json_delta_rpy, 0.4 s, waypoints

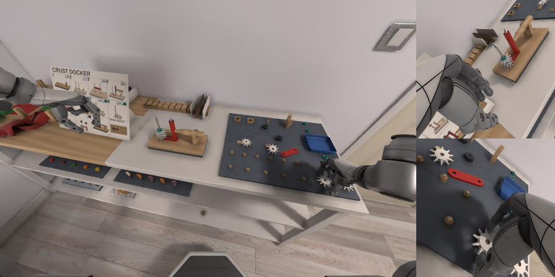R 407 -431 20, 0 0 -100, 98 -18 0, 28, tips 15 20 122, 17 82 124, 7 47 80, -11 43 71. L 511 406 204, 0 0 -100, -78 62 0, 30, tips 15 -28 135, 26 -74 136, 7 -74 135, -11 -44 71. Base. Head 0 46. Camera 134 0 530, 70 0 -72, 0 -100 0

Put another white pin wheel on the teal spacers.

{"right": {"position": {"x": -0.2, "y": 0.0, "z": 0.2}, "rotation": {"roll": 0.2, "pitch": 0.1, "yaw": -0.1}, "grip": 0.20, "thumb": {"thumb_x": 0.5, "thumb_y": 4.5, "thumb_z": 0.0}, "index": {"index_x": 0.5, "index_y": -4.5, "index_z": 0.0}, "middle": {"middle_x": 0.0, "middle_y": 0.0, "middle_z": 0.1}, "ring": {"ring_x": 0.0, "ring_y": -0.1, "ring_z": -0.5}}, "left": {"position": {"x": -0.3, "y": 0.6, "z": -0.4}, "rotation": {"roll": -0.2, "pitch": 0.3, "yaw": -0.5}, "thumb": {"thumb_x": 0.2, "thumb_y": 0.0, "thumb_z": 0.0}, "ring": {"ring_x": 0.0, "ring_y": -0.1, "ring_z": 0.0}}, "base": {"forward": 0.3, "left": 0.1, "turn_left": 0.0}, "head": {"pan": 0.1, "tilt": 0.0}}
